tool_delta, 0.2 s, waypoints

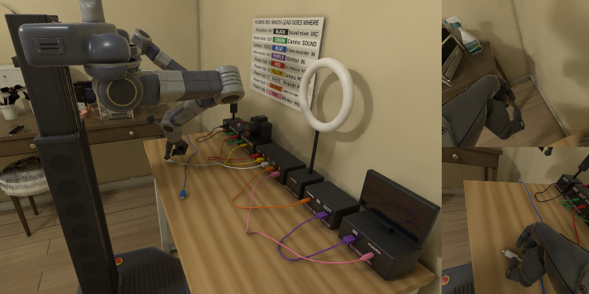R -218 545 1043, -30 95 -2, 34 13 93, 12, tips 17 28 106, 17 66 107, 6 43 74, -10 40 66, -22 39 60. L -110 465 1475, 30 95 12, 38 0 -93, 9, tips 17 -30 107, 17 -65 108, 7 -43 74, -10 -40 66, -21 -39 60. Base. Camera 567, 0 43 91, 100 0 0

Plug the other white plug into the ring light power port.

R500500501500500500501t500500500i500500500m500500500r500500500l501500500 L500500500500500500501t500500499i500500500m500500500l500500500 B500500500
